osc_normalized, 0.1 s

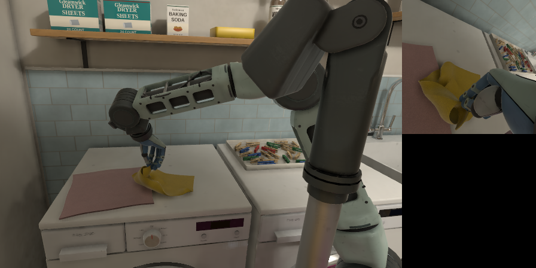R 634 419 950, -9 8 -99, 71 -69 -12, 0, tips 13 41 102, 19 45 106, 3 39 104, -10 39 103, -23 40 92. Camera -96 398 1294, 93 -18 -31, -18 -98 3

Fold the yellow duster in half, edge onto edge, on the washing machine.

[0.050, -0.059, 0.096, 0.000, 0.000, 0.000, 1.00, 0.000, 0.000, 0.000, 0.000, 0.000, 0.000, 0.000, 0.000, 0.000, 0.000, 0.000, 0.000, 0.000, 0.000, 0.000]
